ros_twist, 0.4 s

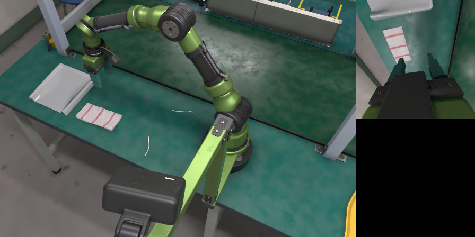R 480 -5 890, 0 0 -100, 3 -100 0, 60. Camera -121 571 1716, 28 -52 -81, -89 -45 -1

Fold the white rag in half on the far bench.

finished: true
